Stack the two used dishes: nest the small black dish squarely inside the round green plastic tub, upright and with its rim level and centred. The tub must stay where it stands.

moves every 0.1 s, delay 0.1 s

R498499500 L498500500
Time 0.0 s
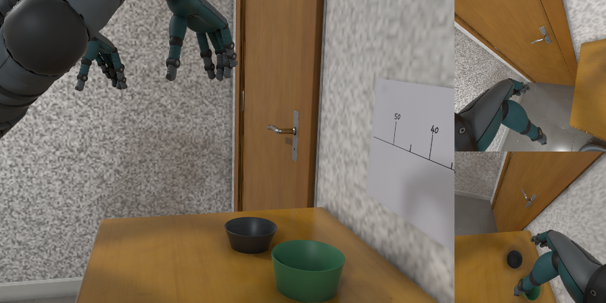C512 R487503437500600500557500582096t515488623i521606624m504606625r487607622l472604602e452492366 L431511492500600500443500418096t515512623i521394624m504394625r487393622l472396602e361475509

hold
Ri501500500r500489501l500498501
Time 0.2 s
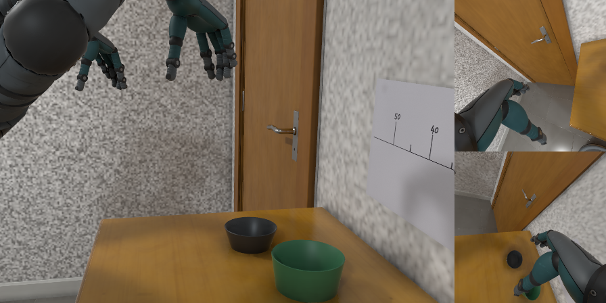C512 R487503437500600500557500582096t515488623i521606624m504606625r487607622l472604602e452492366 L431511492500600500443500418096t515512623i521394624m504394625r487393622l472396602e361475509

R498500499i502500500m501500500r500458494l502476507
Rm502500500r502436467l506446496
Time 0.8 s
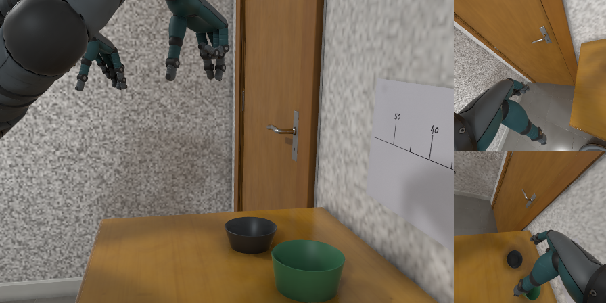C512 R486503437500600500557500582096t515488623i523605624m506606625r490540570l478538570e452492366 L431511492500600500443499418096t515512623i521394624m504394625r487393622l472396602e361475510

Ri500498501r500500498l501500495
R501506499501501499500t500506501i500491501m500494500l501500496
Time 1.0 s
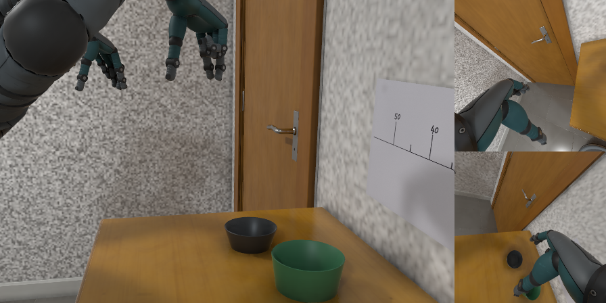C512 R486503437500600500557500582096t515488623i524605624m506606625r490540567l478539562e452492366 L431511492500600500443500418096t515512623i521394624m504394625r487393622l472396602e361475510

R503517498502502498500t500511501i500486501m500488500
R504526498503502497500t500511501i500488500m500488500 L499499499
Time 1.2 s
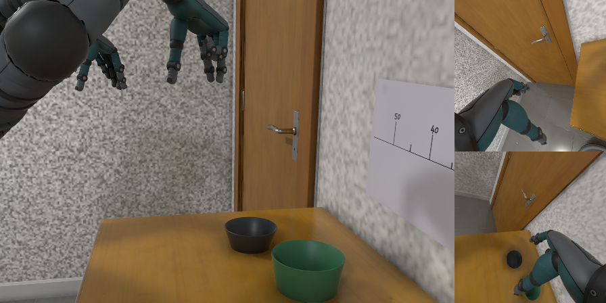C512 R487505437501600501558499581095t515491624i523599626m506603625r490540567l479539560e453494366 L430511492500600500443500418096t515512623i521394624m504394625r487393622l472396602e361475510

R505530499503502497500t500512500i500490499m500488500e491515486
R506532499503502497500t500513500i500489500m500488500e480500482
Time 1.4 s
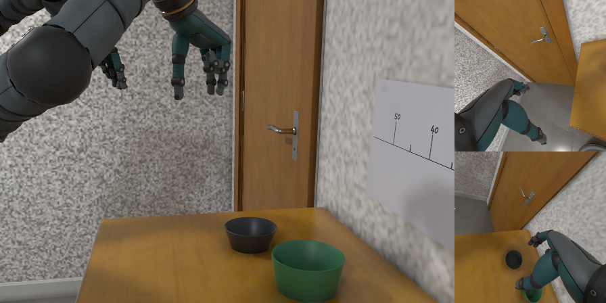C512 R489512437503600504559495580079t515499624i523591625m506595625r490540566l479539560e454500364 L431511492500600500443499418096t515512623i521394624m504394625r487393622l472396602e361475509

R507538497504503496500t500513500i500488500m500488500
R509546496506504495500t500513500i500487500m501488500
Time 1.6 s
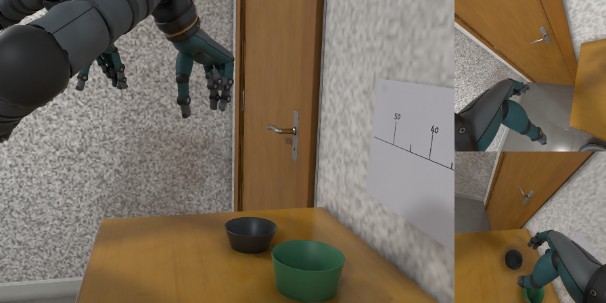C512 R491519436505600506561492579064t515506624i524584625m506587625r490540566l479539559e449500360 L431511492500600500443499418096t515512623i521394624m504394625r487393622l472396602e361475509

R511551496506505495500t500512500i500490500m501488500
R511552497506505495500t500509500i500495500m500495500
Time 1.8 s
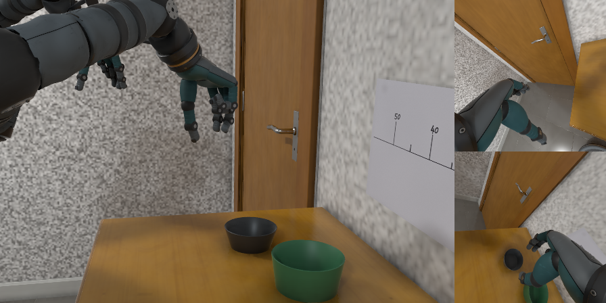C512 R493530436510599510563486577049t515514624i523577625m506580625r490540566l479539559e444501356 L430511492500600500443500418096t515512623i521394624m504394625r487393622l472396602e361474509

R511552498506504495500t500502500i500497500m500495500
R511551499505504495500t500502500m500497500
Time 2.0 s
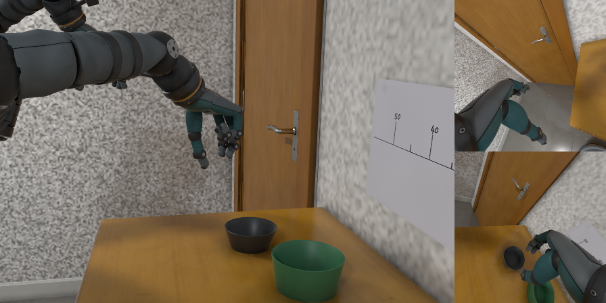C512 R496542435514598514565480574040t515520624i523573625m506576625r490540566l479539559e440501354 L431511492500600500443500418096t515512623i521394624m504394625r487393622l472396602e361475509

R510549500504504496500t500502500i500497500r500501499
R508546502504503497500t501513498i500493499m500493498r500500497l500501498e512516504
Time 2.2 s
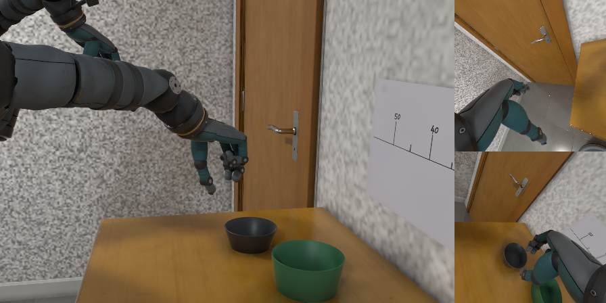C512 R499553435517597517566476571038t515519624i523572625m507573625r490540566l479539559e439502353 L431511492500600500443500418096t515512623i521394624m504394625r487393622l472396602e361475509

R506537503503502497500t500502500i500499500m500498500r500501500l501500500
R504525503502501497500t500499500i500502500m500501500r500500501l500500501
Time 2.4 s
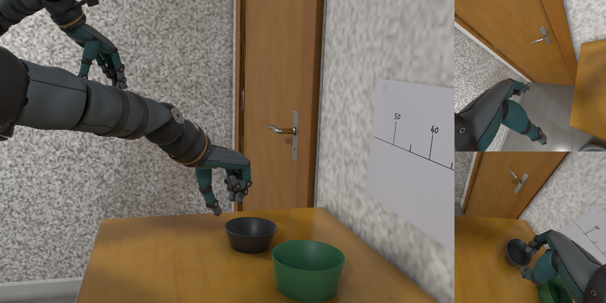C512 R501563436519596520567472569028t516526624i524568625m507570624r490540565l479539558e442505354 L431511492500600500443499418096t515512623i521394624m504394625r487393622l472396602e361475509

R502515502501501498500
R500508501
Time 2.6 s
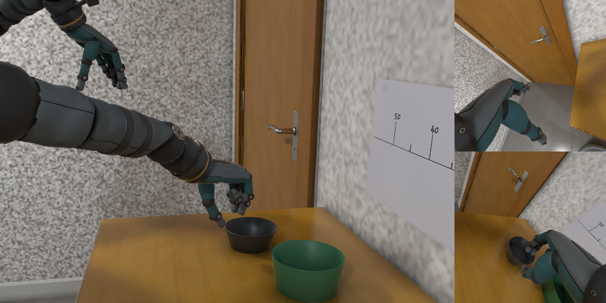C512 R502567437521595521567470568033t515523624i523571625m507571625r490540566l479539559e443508354 L431511492500600500443499418096t515512623i521394624m504394625r487393622l472396602e361475509

R500504500
hold
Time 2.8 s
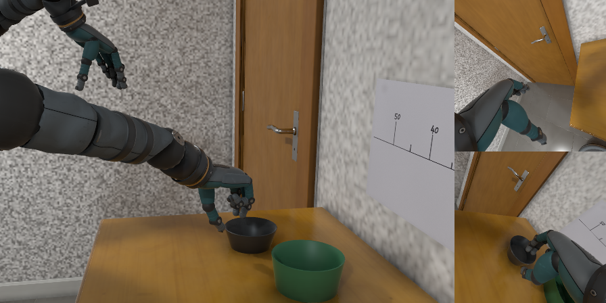C512 R502569437521595521567470568035t515522624i524572625m507572625r490540566l478539560e444510355 L431511492500600500443500418096t515512623i521394624m504394625r487393622l472396602e361475509

hold
R498499500
hold
R499500500t500503500i500497500m500497500
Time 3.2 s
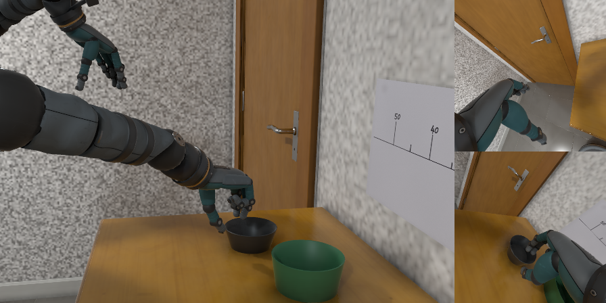C512 R503569437522595521567470568035t515522624i524572625m507572625r490540566l478539560e444510355 L431511492500600500443500418096t515512623i521394624m504394625r487393622l472396602e361475509

R500505502t500504500i500496500m500495500
R500511504500501501500t500504500i500496500
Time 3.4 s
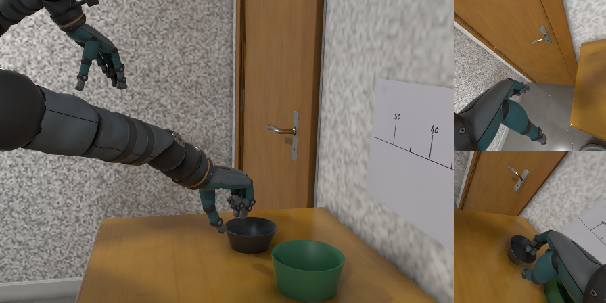C512 R503569437522595521567470568033t515523624i524571625m507571625r490540566l478539560e444510355 L431511492500600500443500418096t515512623i521394624m504394625r487393622l472396602e361475509

R500513504t500504500i500496500m500495500
R501513503t500503500i500496500m500495500
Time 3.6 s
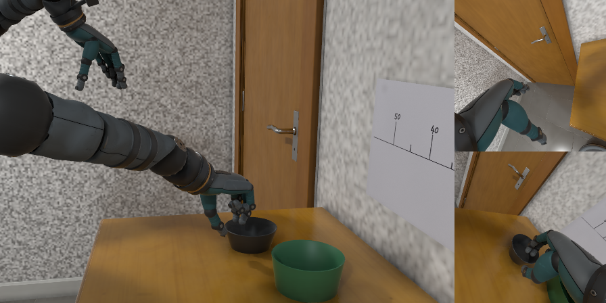C512 R503572438521596521568471567027t515526624i524568625m507568625r490540566l478539560e446512356 L431511492500600500443500418096t515512623i521394624m504394625r487393622l472396602e361475509

R501511503t500503500i500496500m500495500
R500508502t500503500i500496500m500495500
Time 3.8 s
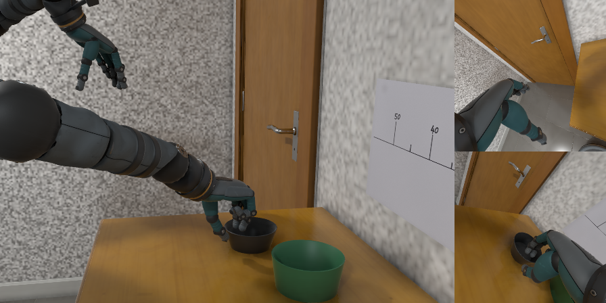C512 R504575439521596521568471567023t515527624i524566625m507565625r490540566l478539560e447513357 L431511492500600500443500418096t515512623i521394624m504394625r487393622l472396602e361475509

R499504501t500504500i500496500m500495500
Rt500504500i500495500m500495500
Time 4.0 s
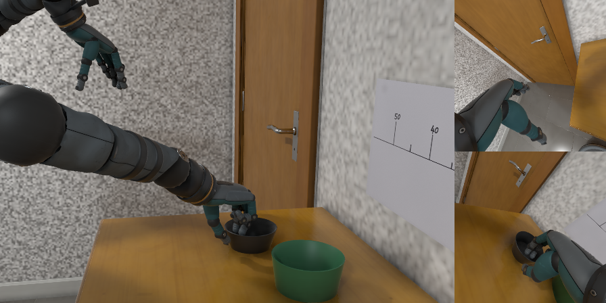C512 R504577440521596521568471567018t515529624i524563625m507562625r490540566l478539560e448515357 L431511492500600500443499418096t515512623i521394624m504394625r487393622l472396602e361475509

Rt500504500i500495500m500495500
Rt500504500i500495500m500495500
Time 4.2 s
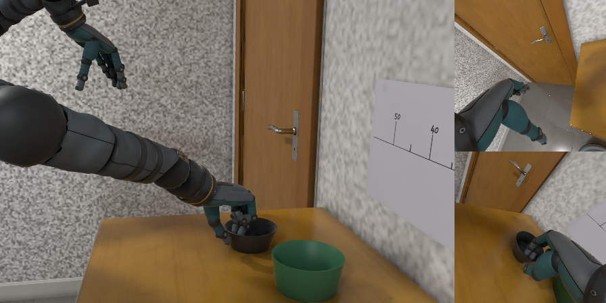C512 R504577440521596521568470567013t515532624i524560625m507559625r490540566l478539560e448515357 L431511492500600500443500418096t515512623i521394624m504394625r487393622l472396602e361475509

Rt500504500i500495500m500495500
Rt499504500i500495500m500495500
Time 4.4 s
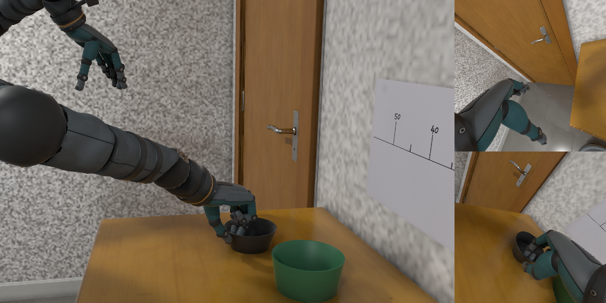C512 R504577440521596521568470567008t516534624i524557625m507556625r490540566l478539560e448515357 L431511492500600500443500418096t515512623i521394624m504394625r487393622l472396602e361475509

Rt499504500i500495500m500495500
Rt500502500i500495500m500499500
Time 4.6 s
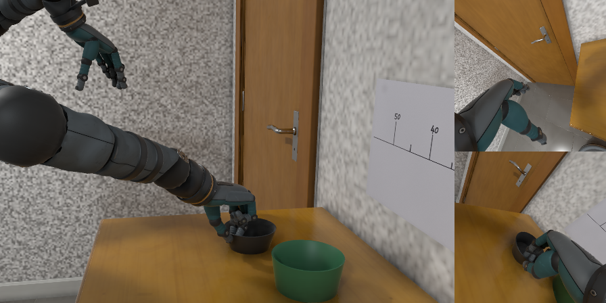C512 R504577440521596521568470567003t515536624i524555626m507554626r490540566l478539560e448515357 L431511492500600500443500418096t515512623i521394624m504394625r487393622l472396602e361475509

Rt501508498i499497499m499496498r500500499l501500499
Rt502516494i498494497m499493496r500500497l501500497
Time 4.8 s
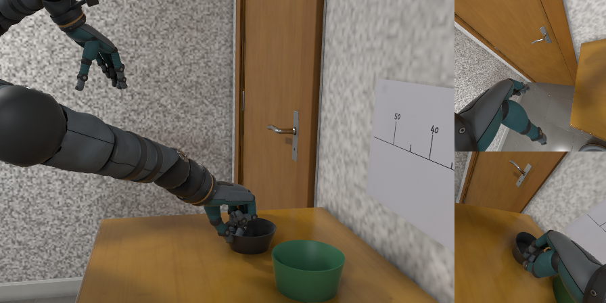C512 R504577440521596521568470567002t515535625i524553626m507553626r490540566l478539560e448515357 L431511492500600500443500418096t515512623i521394624m504394625r487393622l472396602e361475509

Rt502522491i498492495m499490494
Rt502520492r500500497
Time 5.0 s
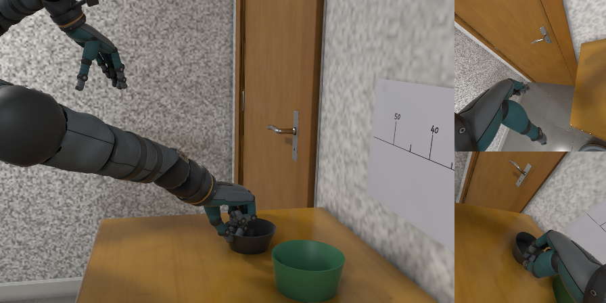C512 R504577440521596521568471567000t515537624i523553625m506553625r490540565l479539558e448515357 L431511492500600500443500418096t515512623i521394624m504394625r487393622l472396602e361475509

Rt502520492i498490496m499488494r500500497l501500497
hold
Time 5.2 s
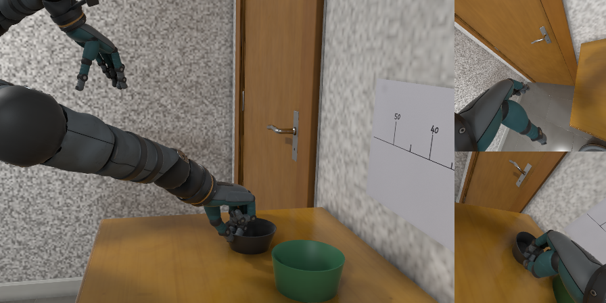C512 R504577440521596521568471567000t516538624i524553625m507553625r490540563l479539557e448515357 L431511492500600500443500418096t515512623i521394624m504394625r487393622l472396602e361475509

R498499500r500500497
Rr500500497l500500498
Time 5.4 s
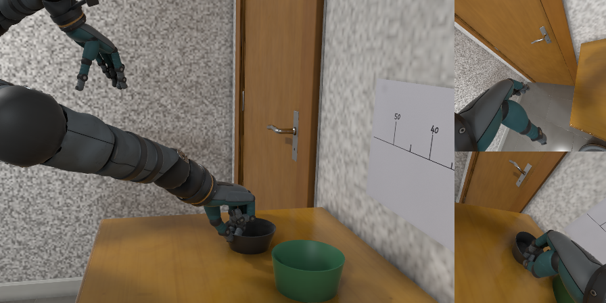C512 R504577440521596521568470567000t516538624i524552625m509552625r490540561l479539555e448515357 L431511492500600500443500418096t515512623i521394624m504394625r487393622l472396602e361475509

R498499499
Rr500501497l500500498
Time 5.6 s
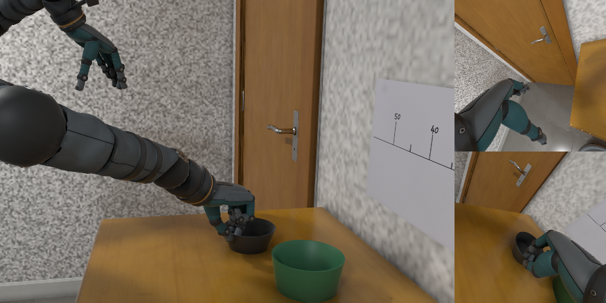C512 R504577440521596521568470567000t516538624i524552625m509552625r490540560l479539554e448515357 L431511492500600500443500418096t515512623i521394624m504394625r487393622l472396602e361475509

hold
R498499500
R499493499r500501499l500501499
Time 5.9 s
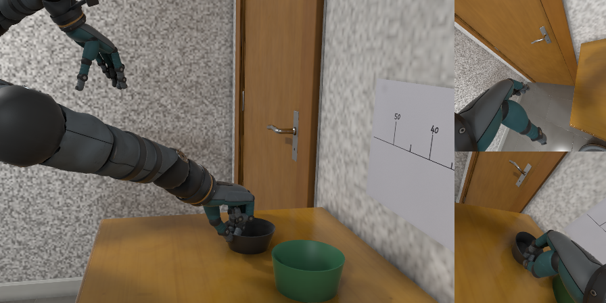C512 R504577439521596521568470567000t516538624i524552625m509552625r490540558l479539553e448515357 L431511492500600500443500418096t515512623i521394624m504394625r487393622l472396602e361475509

R500484497
R502473494
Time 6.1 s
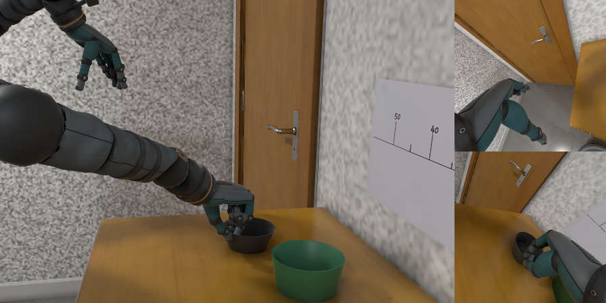C512 R504576439521596521568470567000t516538624i524552625m509552625r490541557l479540552e448514357 L431511492500600500443500418096t515512623i521394624m504394625r487393622l472396602e361475509

R504462491500501501500t502521492r499501499l500501499
R507458485499501502500e490477497
